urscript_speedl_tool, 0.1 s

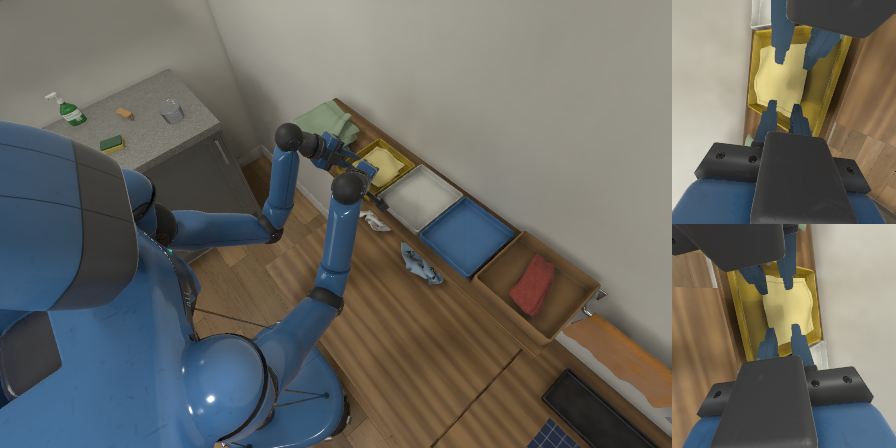R 31 742 639, 25 65 72, 55 -71 45, 22. L -18 742 700, 70 68 23, -55 71 -45, 22. Base. Camera 1138, -7 84 54, 100 9 0

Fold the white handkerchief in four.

speedl(in_tool([0.001, -0.013, -0.080, -0.14, 0.00, -0.06]), a=5) # right
rq_move(194) # right
speedl(in_tool([-0.011, 0.008, -0.074, 0.12, 0.00, 0.03]), a=5) # left
rq_move(197) # left
set_base([0.000, 0.000, 0.00])
